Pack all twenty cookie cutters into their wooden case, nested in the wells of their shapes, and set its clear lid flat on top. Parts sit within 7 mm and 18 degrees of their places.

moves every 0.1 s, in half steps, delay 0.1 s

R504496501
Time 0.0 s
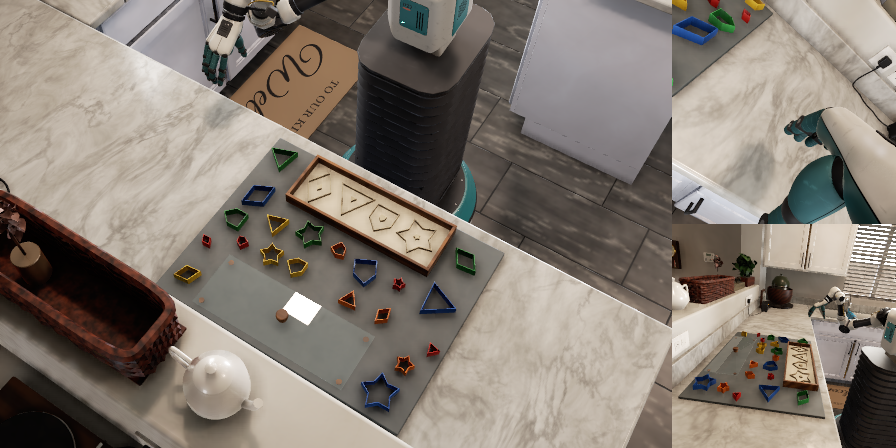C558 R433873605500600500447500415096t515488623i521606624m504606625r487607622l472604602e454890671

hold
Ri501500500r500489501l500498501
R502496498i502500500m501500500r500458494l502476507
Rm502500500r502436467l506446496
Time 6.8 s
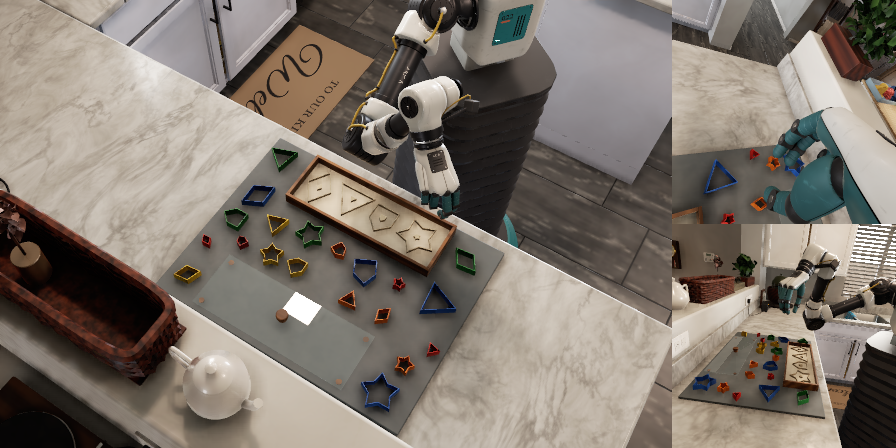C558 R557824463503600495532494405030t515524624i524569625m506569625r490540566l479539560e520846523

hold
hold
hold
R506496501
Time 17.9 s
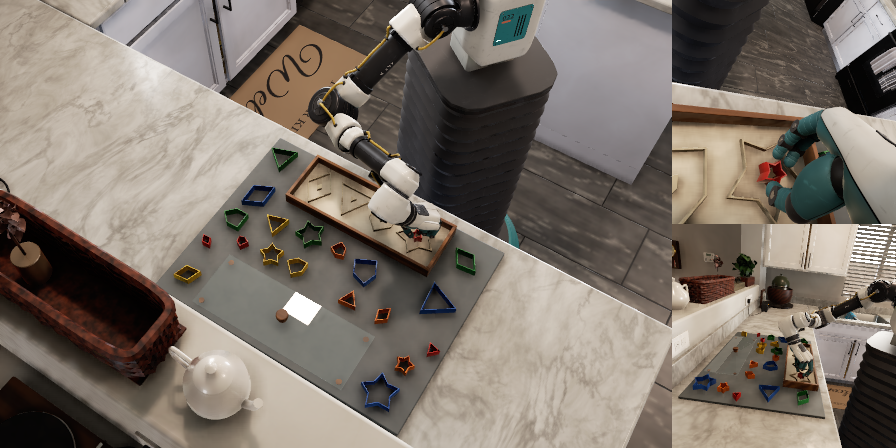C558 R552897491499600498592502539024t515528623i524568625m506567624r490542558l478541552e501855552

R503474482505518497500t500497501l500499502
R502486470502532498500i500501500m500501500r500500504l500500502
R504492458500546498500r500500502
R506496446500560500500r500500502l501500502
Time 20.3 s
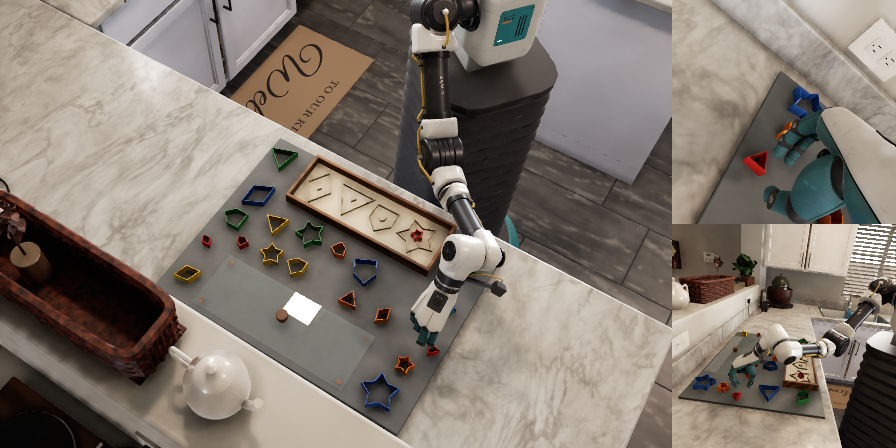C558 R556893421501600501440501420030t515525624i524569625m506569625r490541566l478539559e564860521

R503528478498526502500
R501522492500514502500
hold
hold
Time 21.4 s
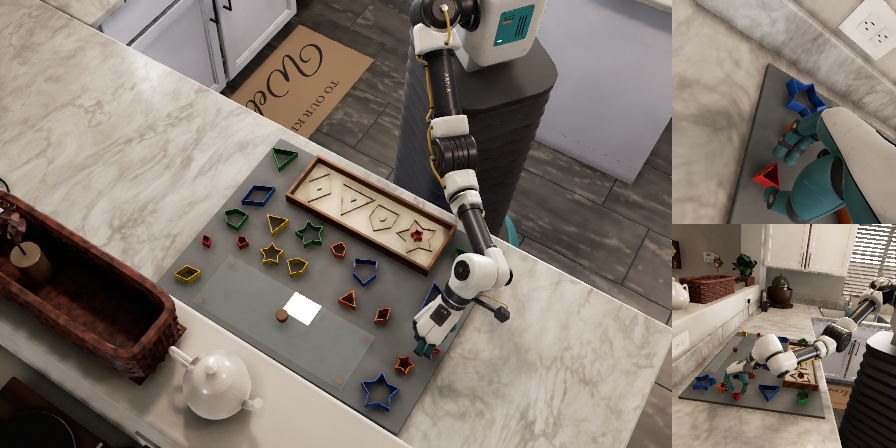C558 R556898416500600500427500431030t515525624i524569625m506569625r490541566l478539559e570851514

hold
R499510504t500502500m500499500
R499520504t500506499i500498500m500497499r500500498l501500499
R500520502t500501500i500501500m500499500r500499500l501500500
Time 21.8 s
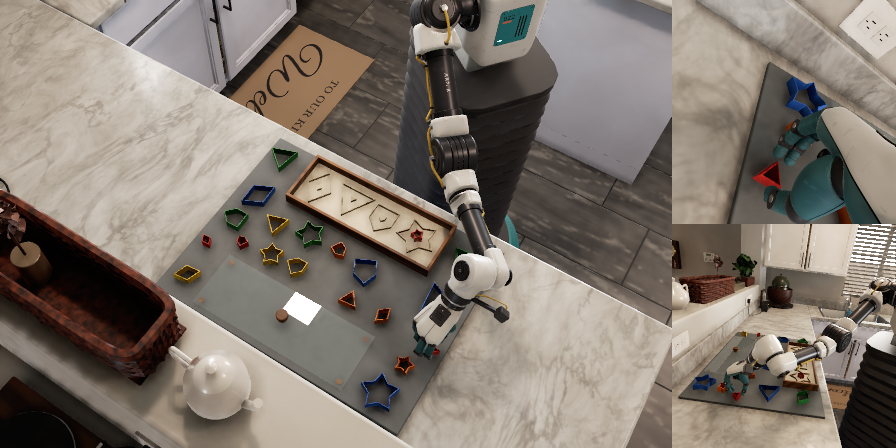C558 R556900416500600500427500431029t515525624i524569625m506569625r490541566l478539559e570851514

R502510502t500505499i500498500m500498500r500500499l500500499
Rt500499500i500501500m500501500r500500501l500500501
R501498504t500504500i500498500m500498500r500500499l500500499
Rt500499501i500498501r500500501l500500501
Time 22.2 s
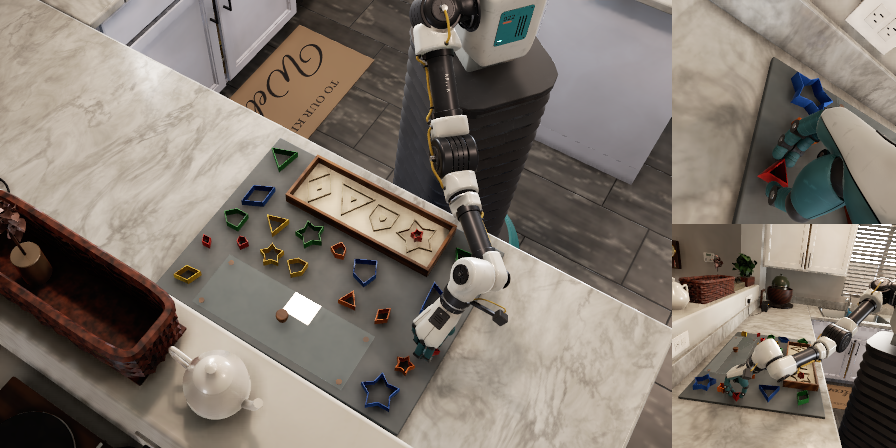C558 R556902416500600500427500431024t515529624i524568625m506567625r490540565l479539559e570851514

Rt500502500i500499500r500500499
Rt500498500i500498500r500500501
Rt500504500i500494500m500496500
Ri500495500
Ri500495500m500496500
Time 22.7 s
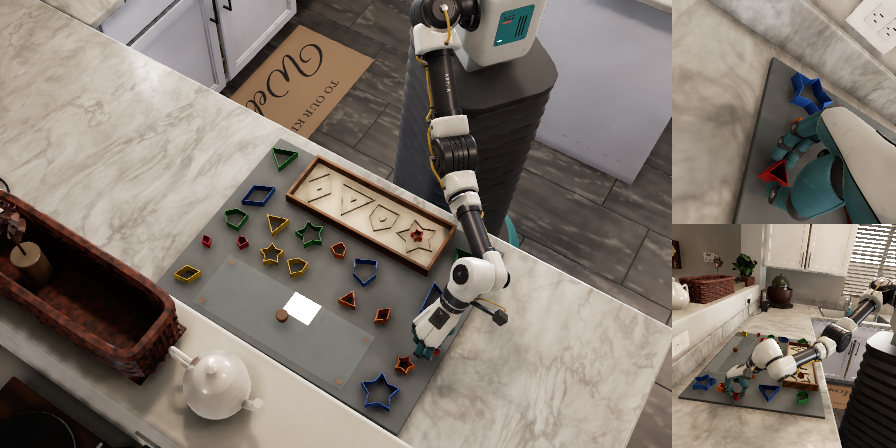C558 R556902416500600500427500431022t515529624i524566625m506565625r490540566l478539560e570851514

Rt500501500i500499500m500500499
Rt500505498i499497499m500499499r500500498l501500499
Rt501510497i499496498m500497498r500500497l501500497
R501484504t501510497i499495498m500496499
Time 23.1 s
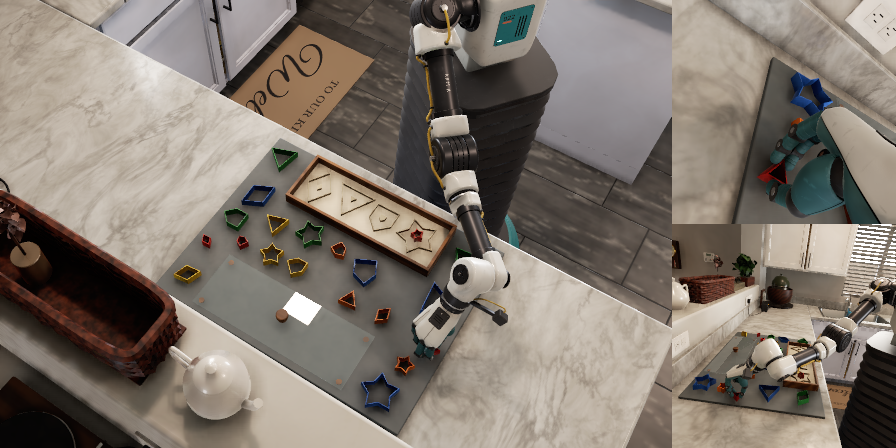C558 R556902416500600500427500431016t515531625i524562626m506563625r490540566l478539560e570850514

R501464504i499494498m500495498r500500497l501500497
R502442502m500495499r500500497l501500498
R500426502l501500498
R502434502i499495499r500500497l500500498
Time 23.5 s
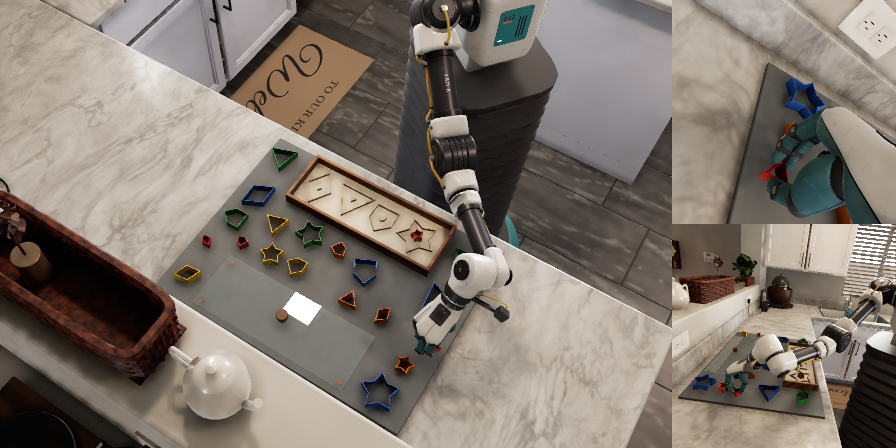C558 R556897416500600500427500431013t515533624i524561625m506562624r490540562l479539556e570851515

R501464504l500500498
hold
Rt501509497r500501497l500501498
hold
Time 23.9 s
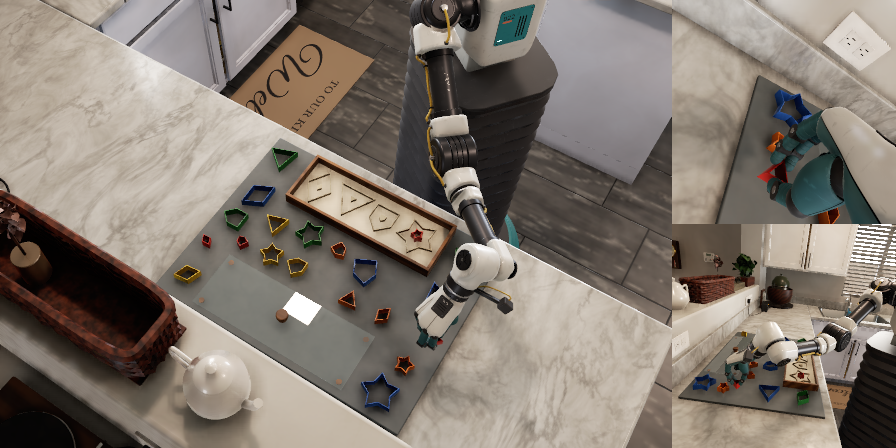C558 R556888416500600500427500431013t515533624i524561625m506562625r490540559l479539554e570850514

hold
B496498500
Rr500501499l500501499 B488495500
B478492500
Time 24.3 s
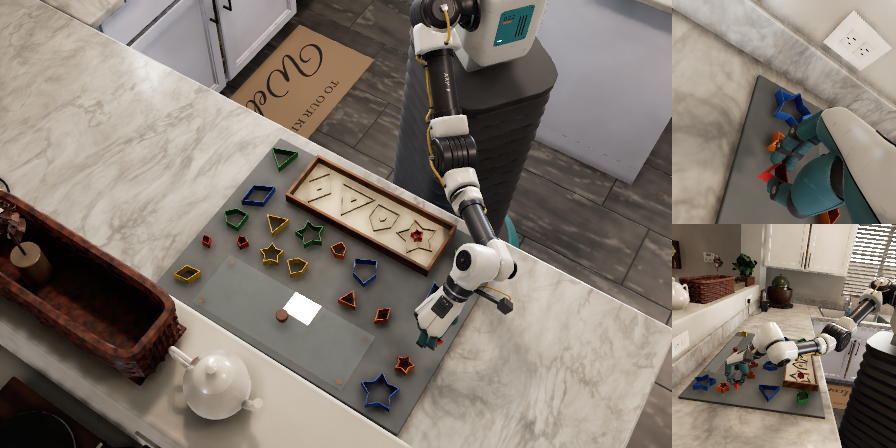C558 R556889416500600500427500431013t515533624i524561625m506562625r490541557l479540552e569850514

B470489500
Rr499502499 B463486499
B455483499
B451481500
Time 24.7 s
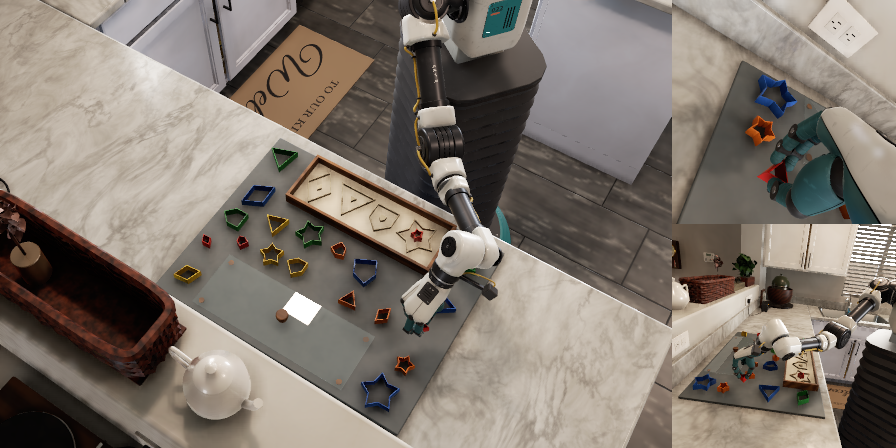C558 R548889426500600500427500431013t515533624i524561625m506562625r490542556l478541551e560851525

B448479500
B447479499
B445479499
B446480500
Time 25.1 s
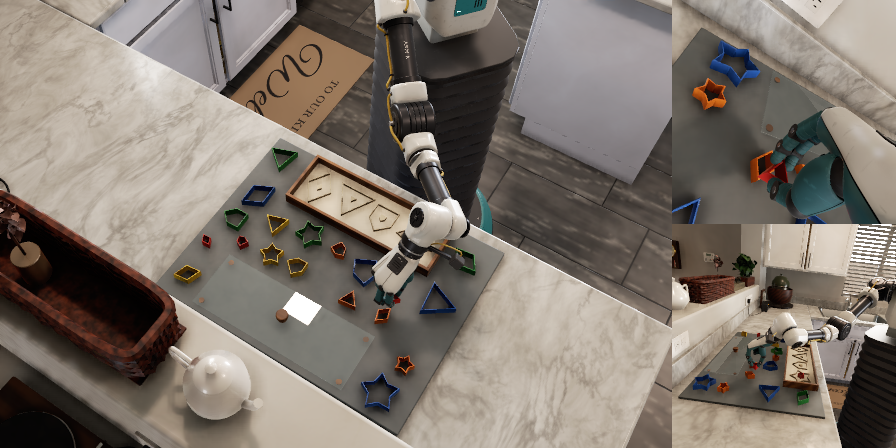C558 R532889444500600500427500431013t515533624i524561625m506562625r490543556l478541551e546850542

B449480500
B454482499
B459484499
B466487500
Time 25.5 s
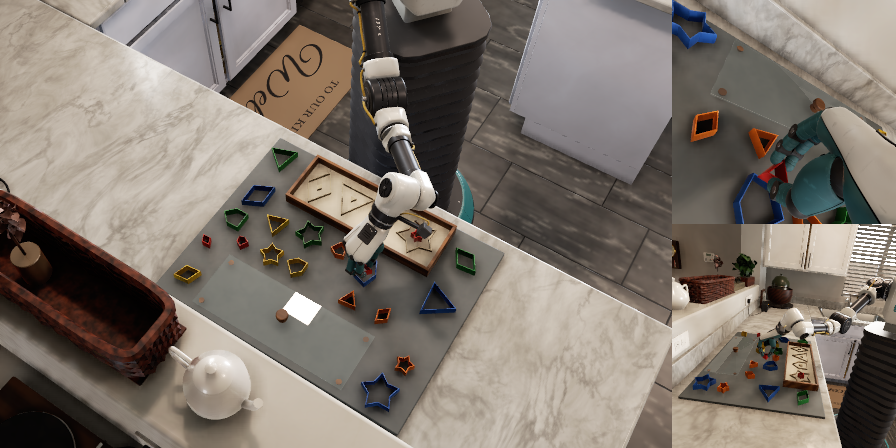C558 R517888463500600500427500432013t515533624i524561625m506562625r490543556l478541551e531850560

B473490500
B483493500
B491496500
hold
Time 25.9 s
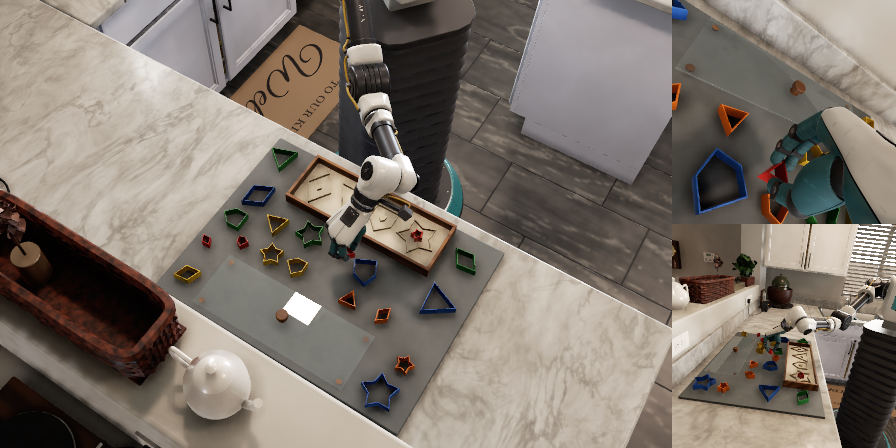C558 R508888473500600500427500432013t515533624i524561625m506562625r490543556l478541551e523850569

hold
hold
hold
hold
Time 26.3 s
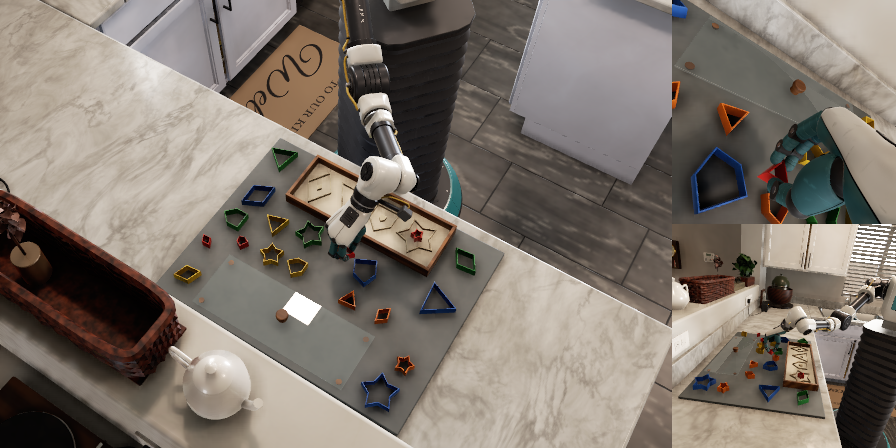C558 R509889472500600500427500432013t515533624i524561625m506562625r490543556l478541551e522850570

hold
hold
hold
hold
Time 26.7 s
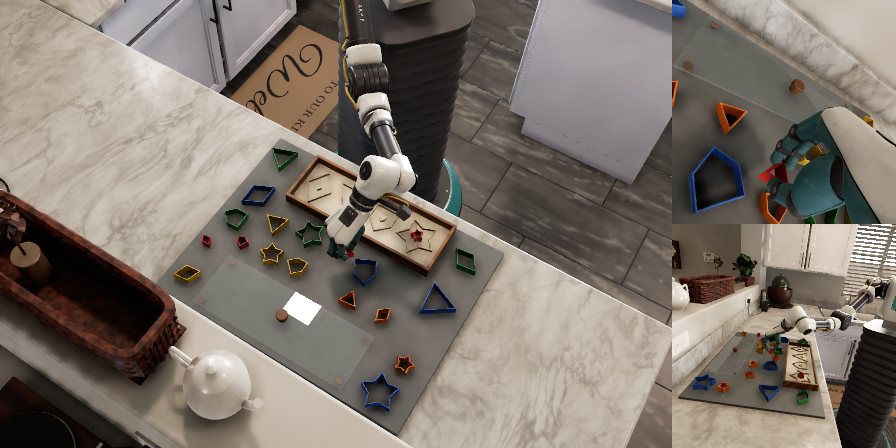C558 R508889473500600500427500432013t515533624i524561625m506562625r490543556l478541551e522850570

hold
R502496514500498500500
R504498529500496500500
R505500549498494500500
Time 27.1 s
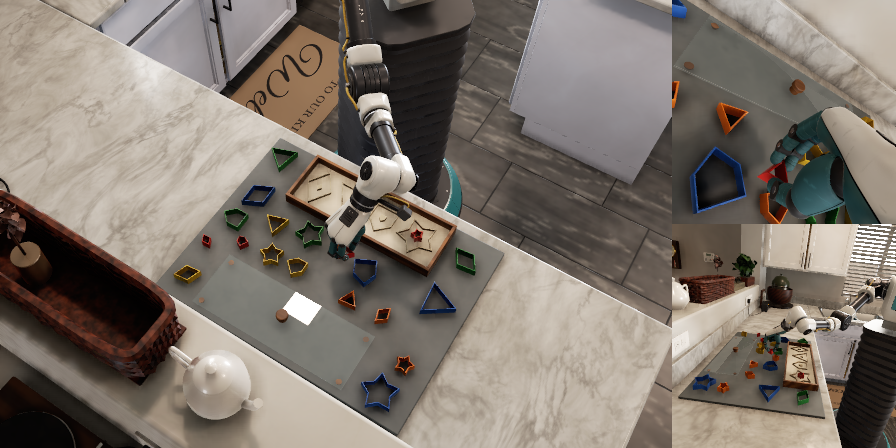C558 R508889473500600500427500431013t515533624i524561625m506562625r490543556l478541551e522851571

R507500564500492500500
R508502580500488500500
R511502589500486500500
R512506595500486500500t500508498m500495498
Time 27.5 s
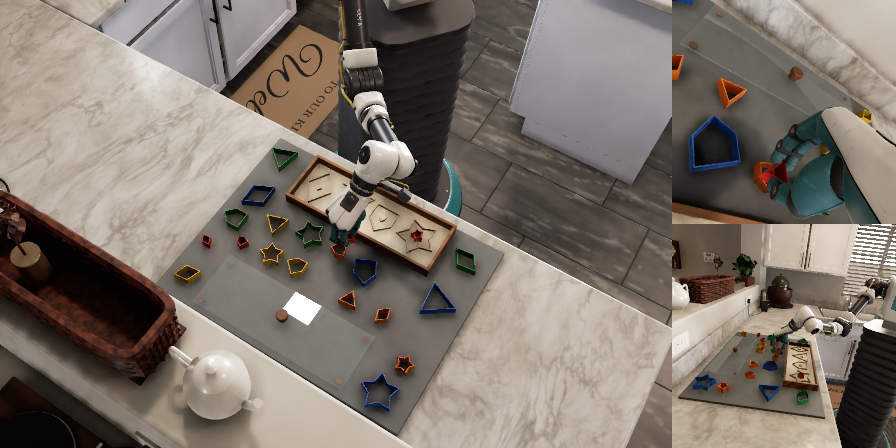C558 R509889483500600500431500428013t515533624i524561625m506562625r490543556l478541551e519863581

R510504593502488500500
R510504593502488500500
R511504591502486500500
R512504585502488500500
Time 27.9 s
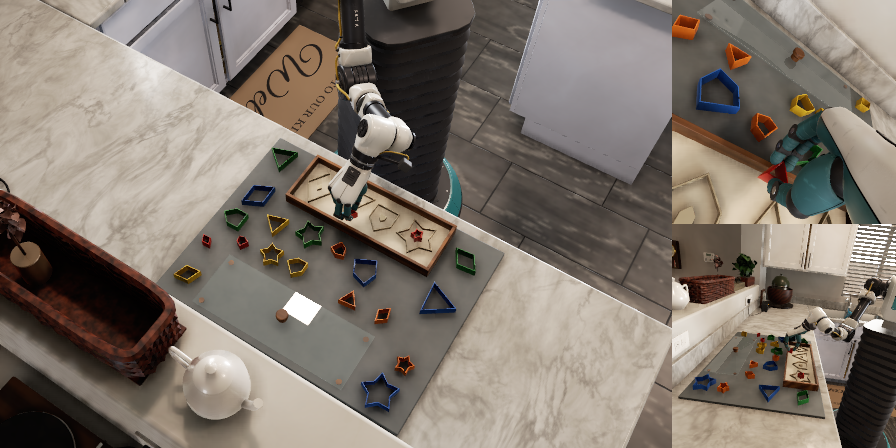C558 R511891504500600499439499421013t515533624i524560625m506561625r490543556l478541551e516875596

R507502572500490500500
R506506554500492500500
R505510537502494500500
R504506517
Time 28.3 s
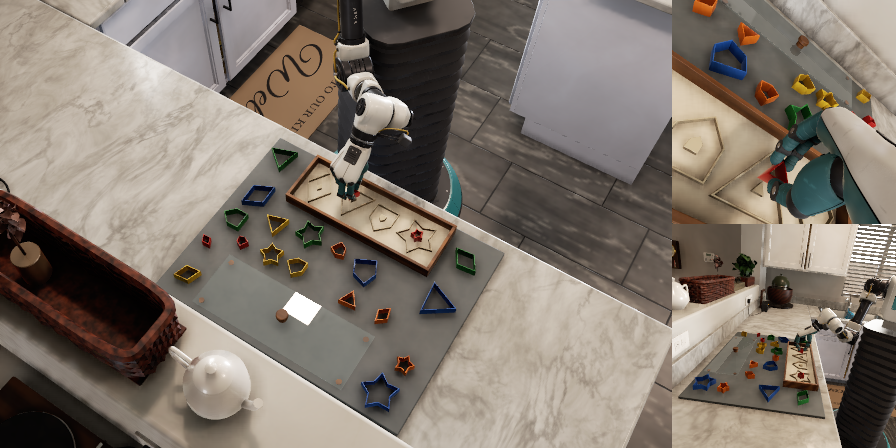C558 R513892519500600499445499416013t515533624i524560625m506561625r490543556l478541551e515882610

hold
R502498500
Rt501510497i499495498m500495498
hold
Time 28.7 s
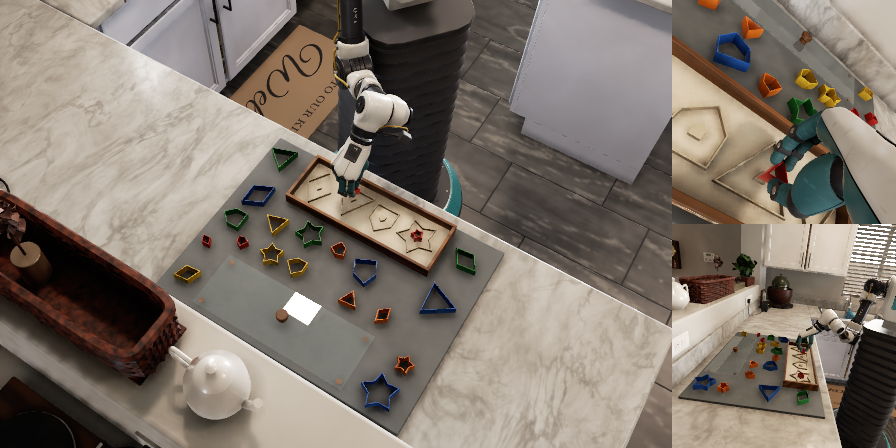C558 R513893521500600500446500416013t515533624i524560625m506561625r490543556l478541551e515882612

hold
R502506500500502500500
R504514499500504502500
R504518501500504502500
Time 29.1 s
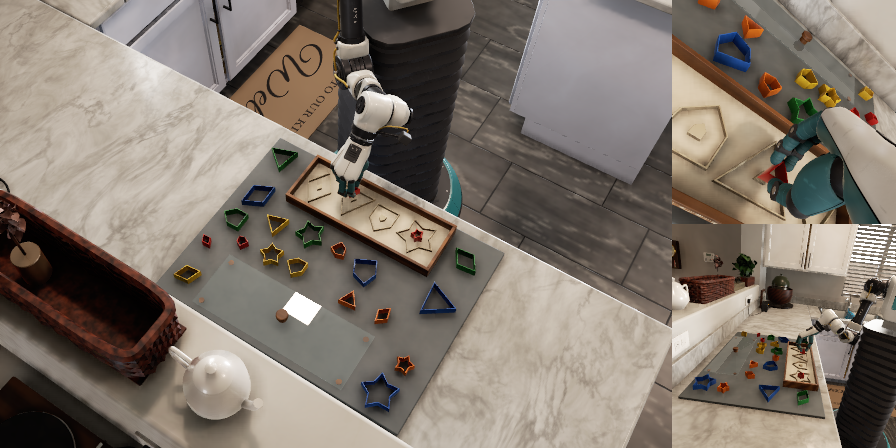C558 R513894521500600500446500416013t515533624i524560625m506561625r490543556l478541551e515882612

R504518501
R502514502
R502510502
R500508500
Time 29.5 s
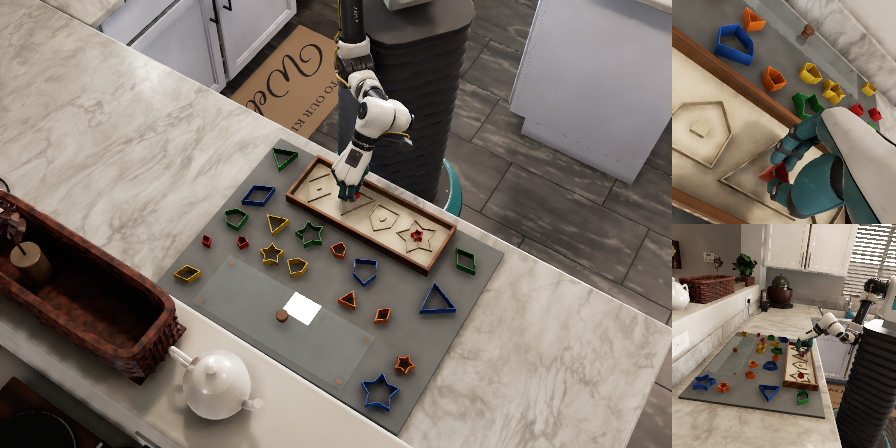C558 R513898521499600500444500417013t515533624i524560625m506561625r490543556l478541551e516883613

R502508500
R502504502
hold
hold
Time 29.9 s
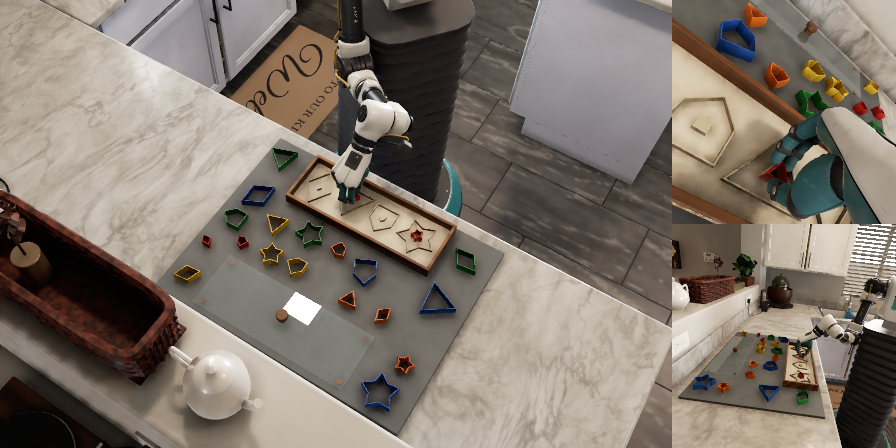C558 R513900521499600500444500417013t515533624i524560625m506561625r490543556l478541551e515883614

Rt501507498i500496499m500496498
R502494500t500502500i500499500m500499500
Rt500499500i500501500m500501500
Rt500497500i499503500m500503500
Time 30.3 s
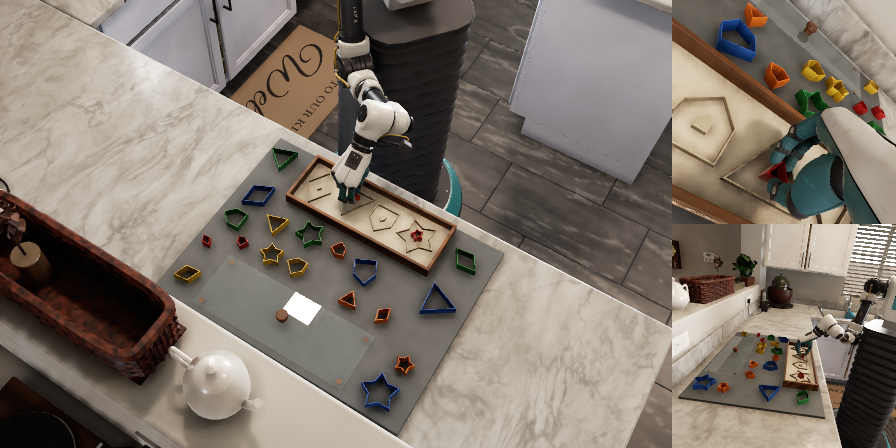C558 R513900521499600500444500417014t515533624i524560625m506561625r490543556l478541551e515883614

Rt500495500i500505500m500505500
R502492502t500490500i500511500m500510500r500498504l500499502
R502476502t500492500r500499504l501498505
R500460502i500506500r500498507l500499504
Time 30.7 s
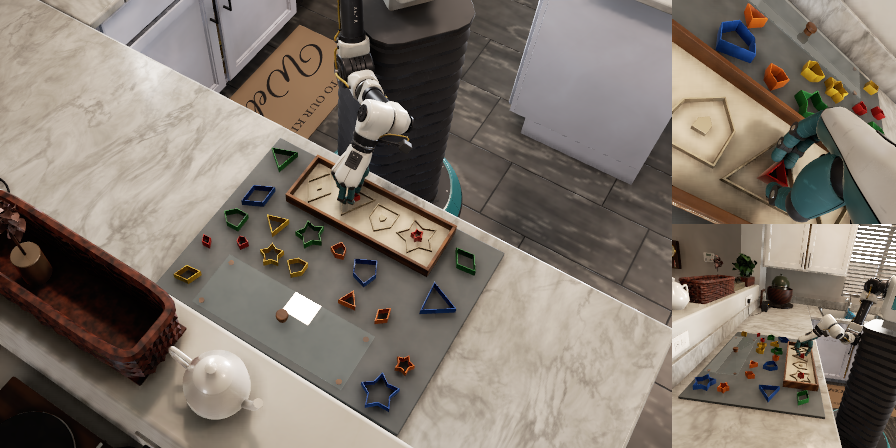C558 R513900520499600500444500417025t515527624i524566625m506567625r490542556l478541551e516883614

R490460497i500501500m500501500
R477472490500498498500r500500503l500500502
R456484481500494498500r500500502
R437492472500492500500r500500502
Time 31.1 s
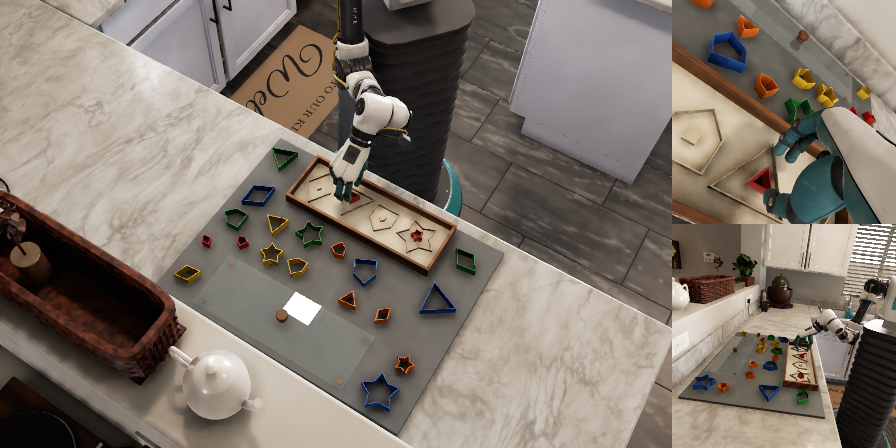C558 R511893519500600500445500417035t515522624i524572625m506572625r490541563l478540556e513882610

R420496466500490500500r500500502l501500502
R411496462500488500500r500500502
R407496460498488500500
R407496460498488500500l500500501
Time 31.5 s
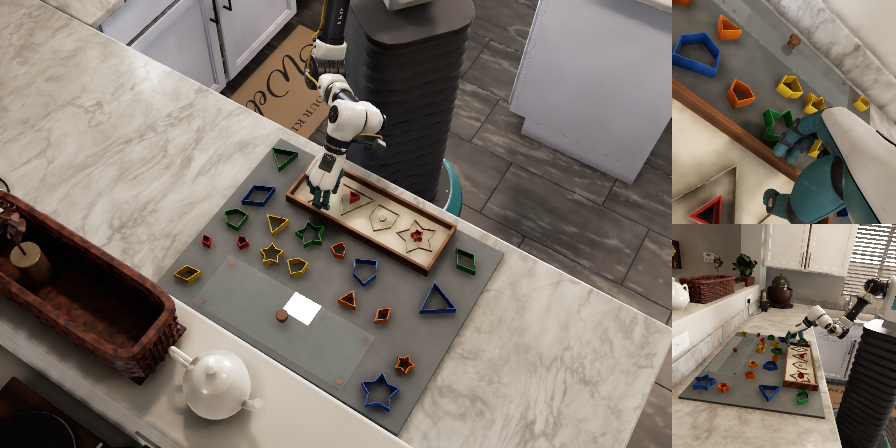C558 R495893512500600500451500413035t515522624i524572625m506572625r490541565l479540558e493877605

R407496460500488500500
R409494460500488500500l500499501
R409494460498488502500
R407494460498488502500
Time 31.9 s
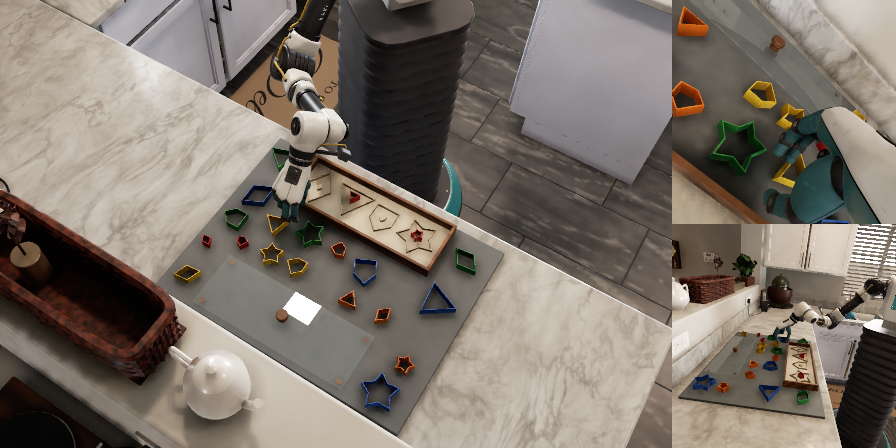C558 R476893503500600501458501409035t515522624i524572625m506572625r490541566l478539559e473867602

R405496459498488500500
R409496460498488500500
R417498463498490502500
R428504469498492502500
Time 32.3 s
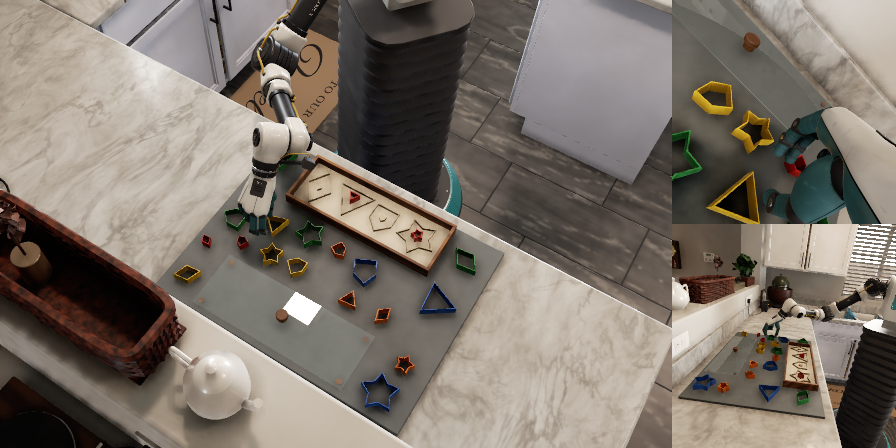C558 R458893496500600500466501406035t515522624i524572625m506572625r490541566l478539560e463857598

R449518478500494502500
R470530487500494500500
R486524496
hold
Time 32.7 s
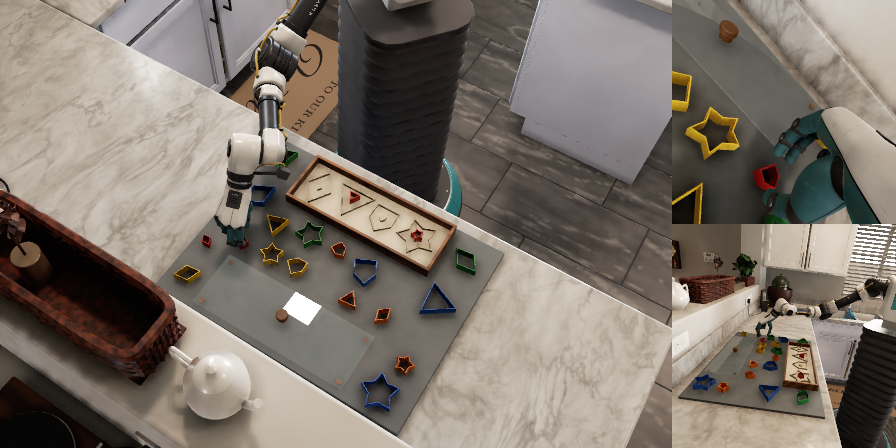C558 R444896489500600500471500404035t515522624i524572625m506572625r490541566l478539560e464854592

R502498502
hold
hold
R504510503t500504500i500496500m500496500
